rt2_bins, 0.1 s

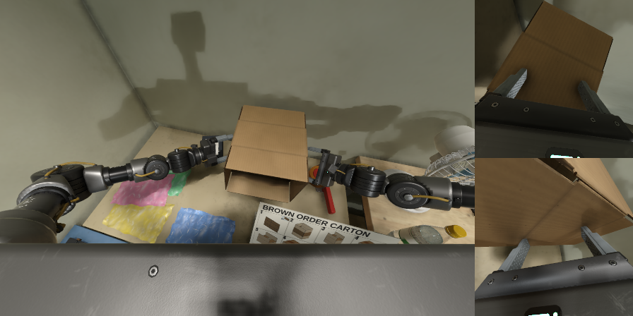R 458 -257 257, 63 61 -48, 69 -17 71, 100. L 533 32 253, 44 -88 -17, 23 -8 97, 100. Base. Head 0 56. Camera 121 0 784, 56 0 -83, 0 -100 0

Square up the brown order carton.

0 128 128 128 128 128 128 23 128 128 128 128 128 128 23 128 128 131 128 128
